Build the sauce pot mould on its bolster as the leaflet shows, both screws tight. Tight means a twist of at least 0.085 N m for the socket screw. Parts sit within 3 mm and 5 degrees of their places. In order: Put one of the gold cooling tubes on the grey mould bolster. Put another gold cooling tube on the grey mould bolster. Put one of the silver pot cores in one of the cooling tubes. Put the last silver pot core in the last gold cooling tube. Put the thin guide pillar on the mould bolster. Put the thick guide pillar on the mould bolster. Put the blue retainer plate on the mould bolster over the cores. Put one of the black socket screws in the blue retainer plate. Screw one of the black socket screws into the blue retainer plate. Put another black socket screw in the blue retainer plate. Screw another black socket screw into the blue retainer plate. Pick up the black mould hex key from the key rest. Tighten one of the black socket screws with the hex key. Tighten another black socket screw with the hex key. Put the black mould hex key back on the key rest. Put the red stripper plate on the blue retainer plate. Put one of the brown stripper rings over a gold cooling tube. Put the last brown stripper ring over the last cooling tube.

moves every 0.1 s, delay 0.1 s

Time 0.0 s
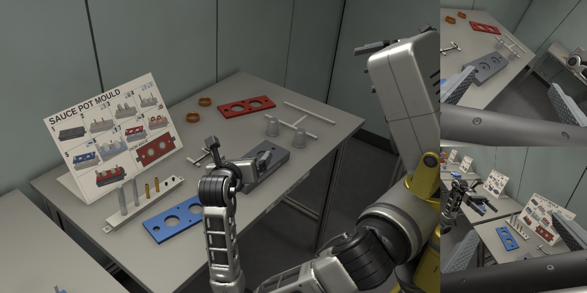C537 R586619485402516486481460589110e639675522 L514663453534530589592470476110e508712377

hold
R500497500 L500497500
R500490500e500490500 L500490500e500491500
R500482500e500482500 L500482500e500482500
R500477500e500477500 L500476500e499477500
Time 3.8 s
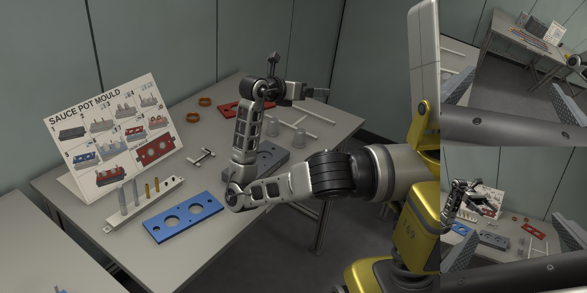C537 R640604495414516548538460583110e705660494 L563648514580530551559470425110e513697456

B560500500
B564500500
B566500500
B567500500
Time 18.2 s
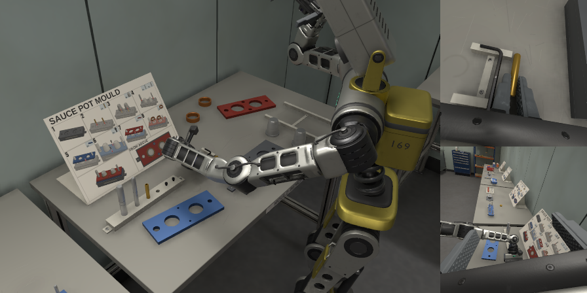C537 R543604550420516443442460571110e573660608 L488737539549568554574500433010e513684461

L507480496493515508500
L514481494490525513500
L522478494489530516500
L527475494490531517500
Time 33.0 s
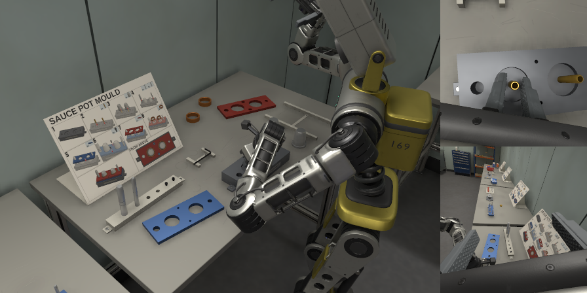C537 R543604550420516443442460571110e573660608 L522725524474587542585500553022e515691433

L500481500500501500507
L503475503500505500500
L507473506500510500507
L515479512500514500500
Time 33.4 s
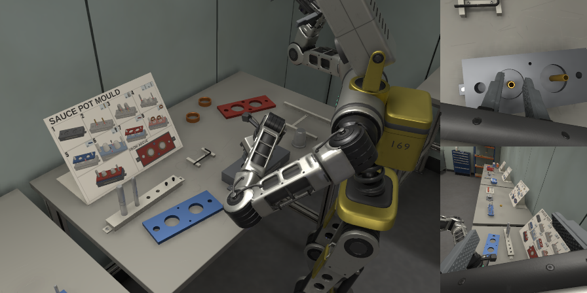C537 R543604550420516443442460571110e573660608 L523717524476587544588500548036e513688434

L522487517500516500506
L529495523500517500500
L533499527500518500505
L537502529500517500500
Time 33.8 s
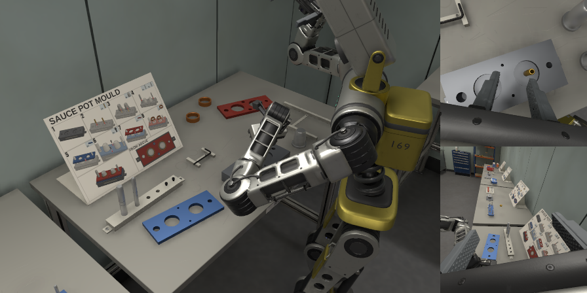C537 R543604550420516443442460571110e573660608 L533712532487587548597500526047e510686442

L539505530500516500506
L538506529501516499500
L535506527501517499506
L534507526500518500500
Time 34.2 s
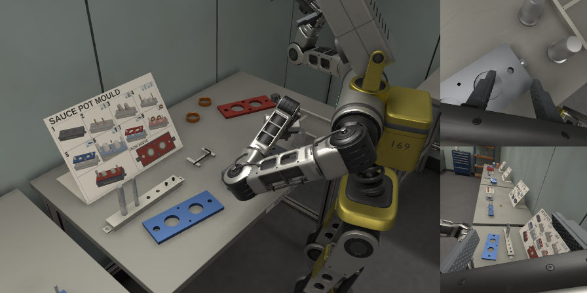C537 R543604550420516443442460571110e573660608 L549714545500587550600500501059e513687457

L536507527500517500507
L536506528501516500500
L535506526501514500500
L527505520500510500500
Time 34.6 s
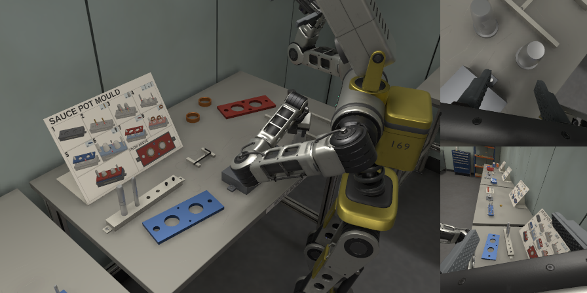C537 R543604550420516443442460571110e573660608 L565717557512587549597500476066e518687471

L518503513500506499500
L508501506
L502501502500500500503
hold
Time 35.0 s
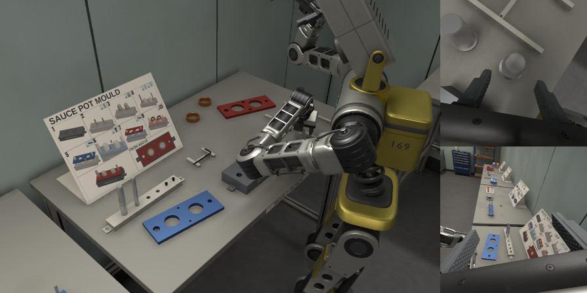C537 R543604550420516443442460571110e573660608 L571718562516587547595499469067e522687478

hold
hold
hold
L502509505
L503520510
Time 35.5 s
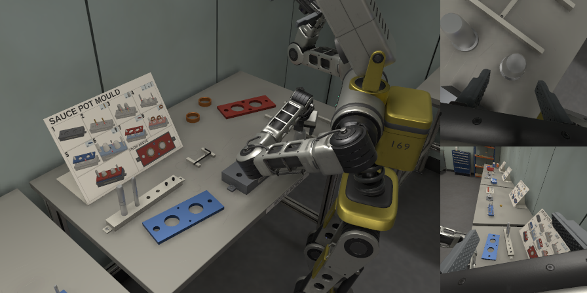C537 R543604550420516443442460571110e573660608 L571718562516587547595500469069e522687478

L505527514501501500500
L505528515
L504525514
L504519511
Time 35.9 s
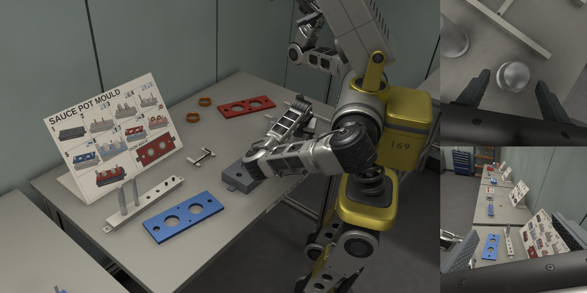C537 R543604550420516443442460571110e573660608 L573730568516586548595500468069e526690480

L502510506
hold
L500500500
L500500500500500500460
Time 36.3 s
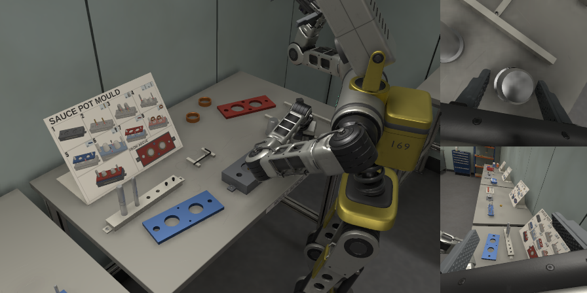C537 R543604550420516443442460571110e573660608 L574734570516586548595500468069e529692482

L500500500500500500460
L500500500500500500460
L500500500500500500490
L500500500500500500490
L500500500500500500490
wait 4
L498493499500497500500
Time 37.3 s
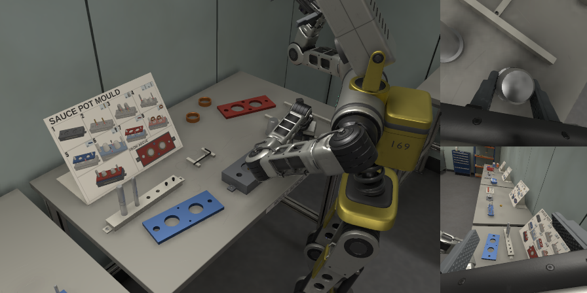C537 R543604550420516443442460571110e573660608 L574734570516586548595500468046e529692482

L494485496500494500500
L486475488501491500500
L476468478501488500500
L469466473500487500500
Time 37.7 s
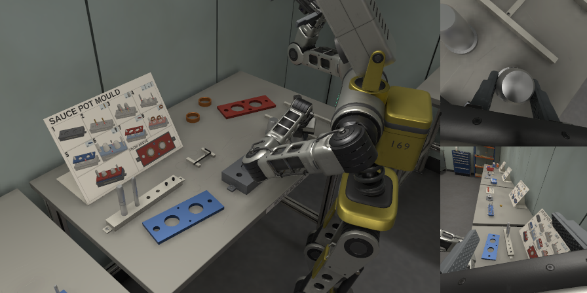C537 R543604550420516443442460571110e573660608 L570727566511586549598500478046e527691480

L468468472500487500500
L467472471500485500500
L466475470500483500500
L466479470501483500500
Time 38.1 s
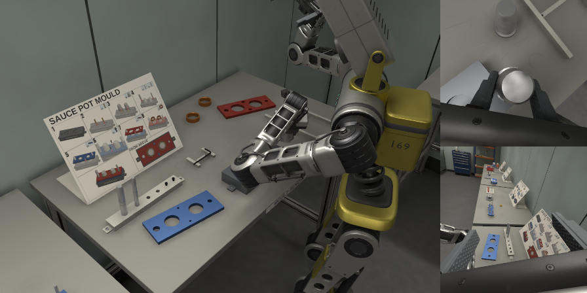C537 R543604550420516443442460571110e573660608 L556715554500587550600500500046e518688470

L466483470501483500500
L465487470500482500500
L465490469500482500500
L464495467500484500500
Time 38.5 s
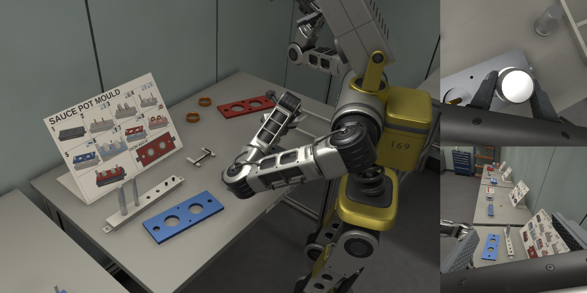C537 R543604550420516443442460571110e573660608 L541709541488586549597499525046e513686458

L463499466500485500500
L464503467500486500500
L468505471500487501500
L480508481500490501500
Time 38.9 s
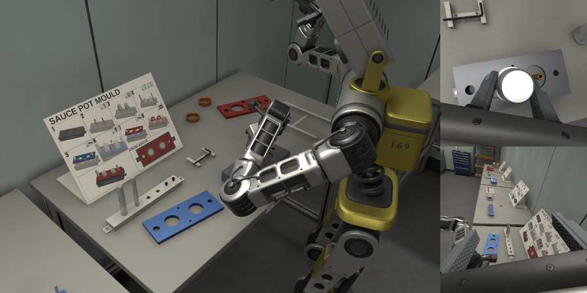C537 R543604550420516443442460570110e573660608 L526710527478586545589499546046e511686442

L492509492500494500500
L499506499500498500500
hold
hold
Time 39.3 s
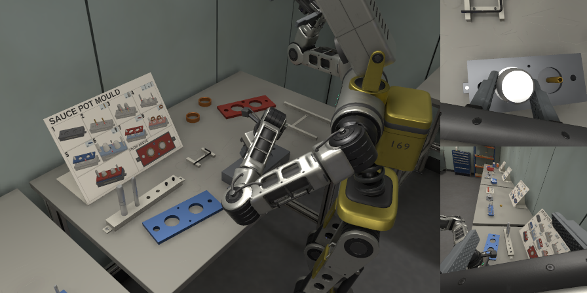C537 R543604550420516443442460571110e573660608 L522713524474586543585500552046e512687436

hold
L501498499
L501500499
L501505499
L501510499
L500514500
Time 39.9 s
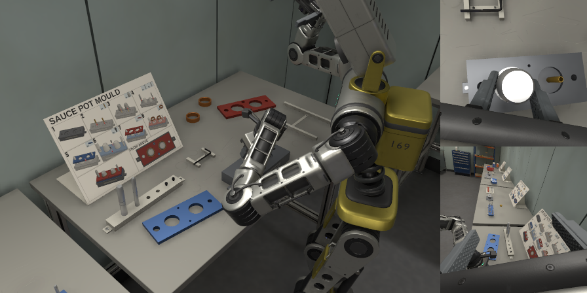C537 R543604550420516443442460571110e573660608 L522715524474586543585500552046e512688435

L500516500
L501514499
L501511499
L500508500
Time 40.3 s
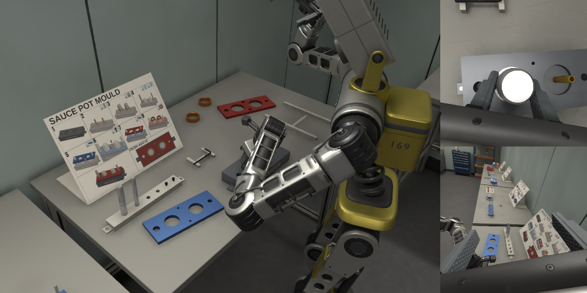C537 R543604550420516443442460571110e573660608 L522722524474586543585500552046e514691433

L501506500
L501504500
L500502499
L500500499
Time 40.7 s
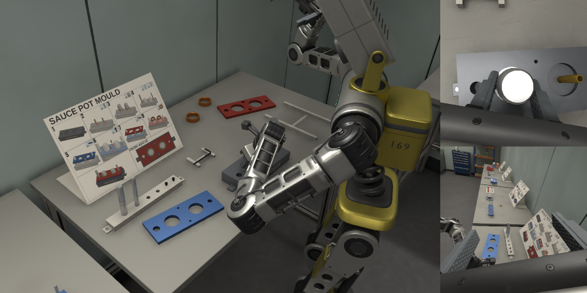C537 R543604550420516443442460571110e573660608 L522726524474586543585500552046e515692432

hold
hold
R500511503500501497500 L500500500500500500514
R501524507499503494494 L500498500
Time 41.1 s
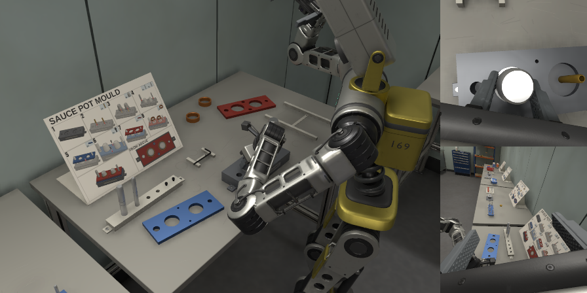C537 R543604550420516443441460571110e573660608 L522726524474586543585500552047e515692432

R501538512498505490500e525527507 L501490500
R501549515498506486495e536532509 L501480500
R502555517498508483500e540532507 L500466499500499500500
R501556518498510482496e545528506 L496458497500496500493
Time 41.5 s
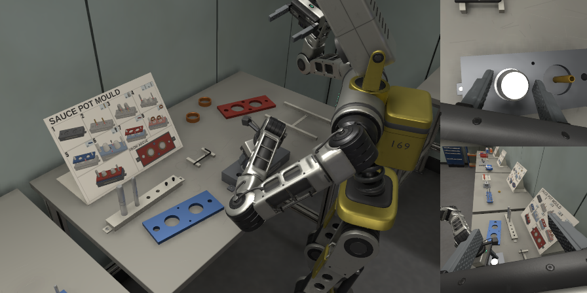C537 R543622556419529449442472576099e583671610 L522720524474586543585500552060e514690433

R498554522498512481500e542524502 L481462490500492500500
R495552526498513481496e539521500 L466472483499489500500
R493551528498514481500e543514501 L456483477499488500497
R494552528498515481496e543509500 L454491476500489500495
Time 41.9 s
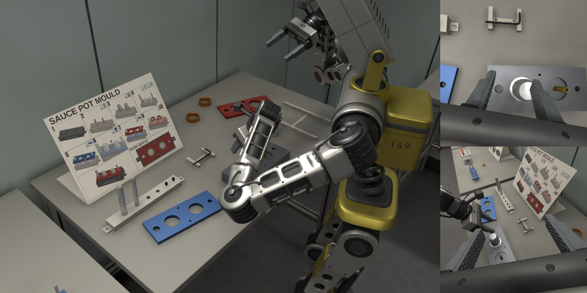C537 R542645565422549461451490587091e600683611 L512705518468586539578500563050e510683433

R495552527498516482500e533508497 L453496476500490500500
R496553525499517482496e524509495 L453498475500490500496
R497554523499519482500e519509494 L452499475500489500500
R499555521500520483495 L452499475500488500497
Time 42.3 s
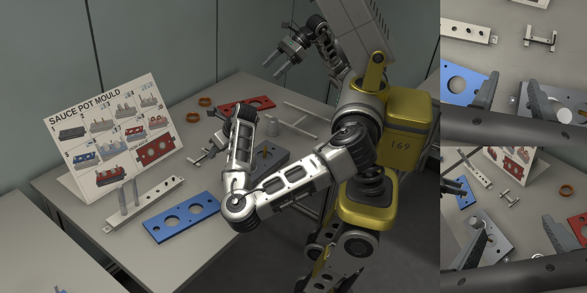C537 R540668577431569478473504596083e615688610 L492703508463586534567500574044e510679422

R501555518501520484500 L453499475500488500500
R504555516501520485496 L453498475500488500496
R507555513501520487500 L453499475500488501500
R511555510502519489496 L453499475500488501497
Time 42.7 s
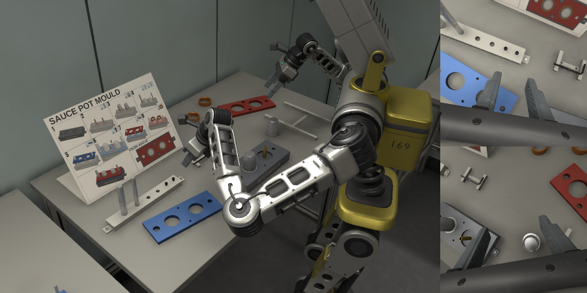C537 R541692584445583497504506600074e623691607 L471703497458587527553499585037e511676415

R514552507502517490500e518513485 L453498475500488500500
R516548505502514492500e518512484 L453498475500489500496
R514537503502510494500 L455499476500491501500
R510524501501506496500 L459499479500493501500
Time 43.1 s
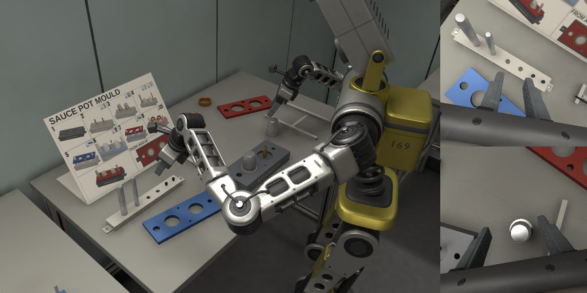C537 R547714587458590511527501596070e631696601 L451702486454587519538499593030e510673414

R505511501 L469499484500495500500
R501503500500501500497 L479499490500497500500
R500500500500500500497 L490499495
L497500498500499501500
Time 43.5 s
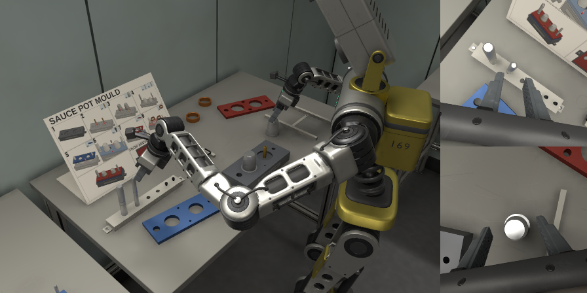C537 R548719588460591513531500595067e634697599 L439702480453587517532499595030e509671416

hold
hold
hold
hold
R500509500501500500500
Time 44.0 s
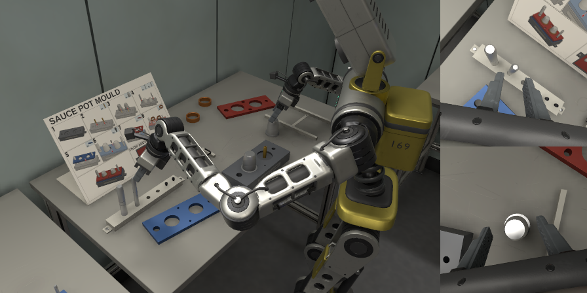C537 R549719588460591513531500595067e634697599 L438702479452586516531499595030e509671416

R499519500
R499526500
R500528500
R500525500
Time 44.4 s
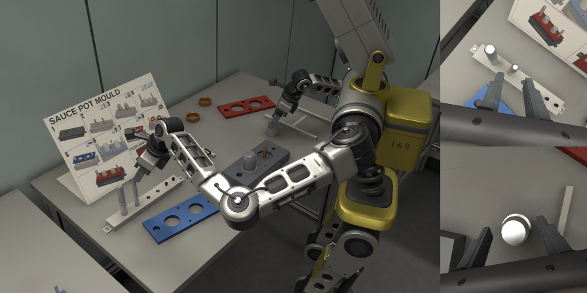C537 R548727588460591513531500595067e637698597 L438702479452586516531499595030e509671416

R500519500
R500510500
hold
hold
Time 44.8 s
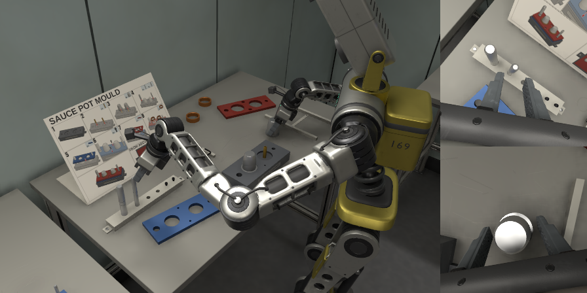C537 R548734588460591513531500595067e639699594 L438702479452586516531499595030e509671416

R500500500500501500460
R500500500500501500460
R500500500500500500460
R500500500500500500490
